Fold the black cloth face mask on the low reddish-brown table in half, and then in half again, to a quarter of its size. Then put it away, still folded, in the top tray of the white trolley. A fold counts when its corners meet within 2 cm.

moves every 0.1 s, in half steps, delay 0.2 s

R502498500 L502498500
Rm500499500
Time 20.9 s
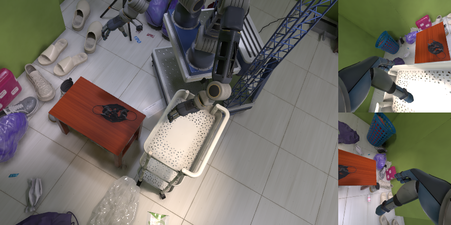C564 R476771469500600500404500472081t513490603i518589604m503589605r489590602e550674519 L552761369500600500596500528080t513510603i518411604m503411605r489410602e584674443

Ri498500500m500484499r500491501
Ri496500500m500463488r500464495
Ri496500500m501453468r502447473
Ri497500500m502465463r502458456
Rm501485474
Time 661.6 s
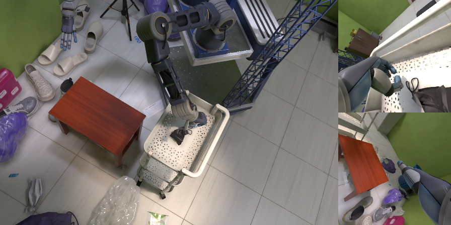C564 R421801482501599489492490401027t547587562i522622580m504631584r485618587e481725554 L575792368496600501400497491001t515471589i516450589m505463559r492466553e516694421

L500512492499538504500m500500502
L498512491500536502500
L499512494500536502500
L499512496499536504500
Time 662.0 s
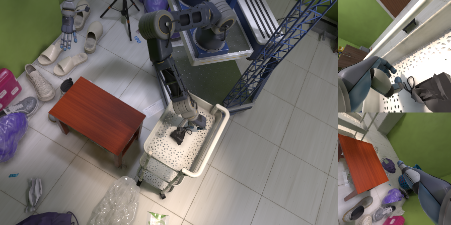C564 R421801482501599489492490401027t547587562i522622580m504631584r485619585e481725554 L575795366494600502402494520006t514474590i515447592m505464562r492466555e519690420

L499516496499526504500
L497520495500514502500
L499522498500508502500
L500524500501508502500
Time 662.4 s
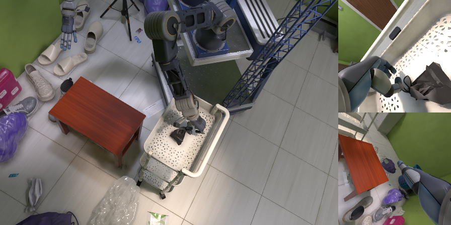C564 R421801482501599489492490401027t547587562i522622580m504631584r485619585e481725554 L574798364493600503409492541006t514474591i515447592m505464563r492466555e523687416

L500524500501506502500
L500522500500506502500
Rr500499500 L500518500
Rr500502497 L500512502500504500500
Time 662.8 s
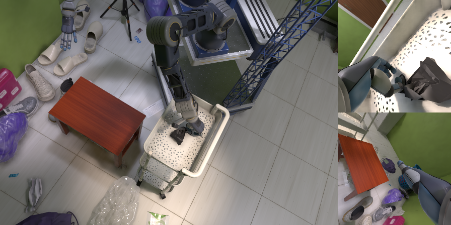C564 R421801482501599489492490401027t547587562i522622580m504631584r485619585e481725554 L573804364492600504412491546006t514474591i515447592m505464563r492466555e525690412

L500506500
hold
L502500500
hold
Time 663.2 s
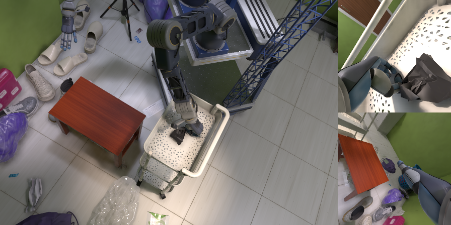C564 R421801482501599489492490401027t547587562i522622580m504631584r486619586e481725554 L573806364492600504413491548006t514474591i515448591m505464563r492466555e525691412

Lt500495500i500504501
hold
Lt500495500i500505500
Li500505500
Lt500498500i500505500
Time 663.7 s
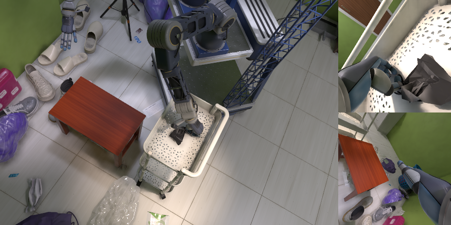C564 R421801482501599489492490401027t547587562i522622580m504631584r486619585e481725554 L573806364492600504413491548000t514469591i515451592m505464563r492466555e525691412

Lt500497500i500505500
Lt500496500i500505500
Lt500496500i501504499
L500502502t501496500i501505499
